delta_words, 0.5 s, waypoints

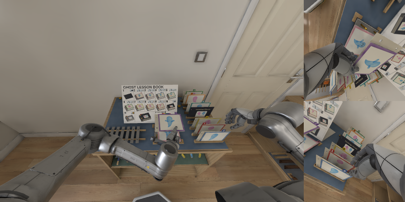R 437 474 335, -2 100 -1, -2 1 100, 18, tips 16 34 134, 25 67 136, 7 68 136, -11 69 131. L 146 544 350, 47 -3 88, -5 -100 -1, 0, tips 17 -42 134, 28 -57 135, 8 -59 135, -11 -47 60. Base. Head -12 41. Camera 1476, 0 66 75, 100 0 0

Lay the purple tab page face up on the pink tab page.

R right 1 down 25 near 1 tipright 1 open 1t500500500i500500500m500500500r500500500 L left 1 down 20 tipnear 3 ccw 3 tipright 3t502472487i493515493m498512494r500500500 B500500500
